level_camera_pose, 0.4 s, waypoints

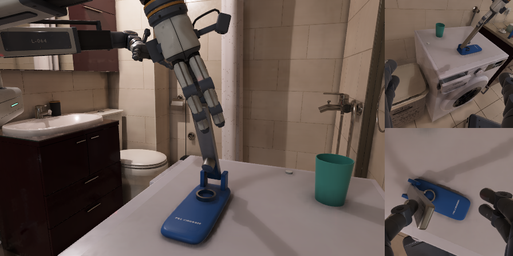R 22 61 394, 37 93 2, 5 0 -100, 80, tips 0 -49 146, 12 48 147, -12 48 147. L -137 -46 943, 53 39 -75, -78 -12 -61, 126, tips 0 75 145, 12 -74 147, -12 -74 147. Camera 1106, 0 21 98, 100 0 0
R506515349537593502505500400080t500500500i500500500m500500500 L466489486553539425422488439126t500500500i500500500m500500500

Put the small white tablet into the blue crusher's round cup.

R506510351537593503505501400080
